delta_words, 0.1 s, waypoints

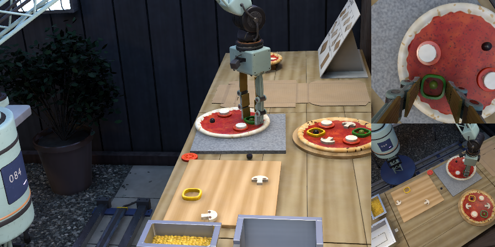R 169 736 1791, 0 100 0, -57 0 82, 56. Camera 780, -3 39 92, 100 8 0

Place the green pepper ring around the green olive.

R right 0 open 14
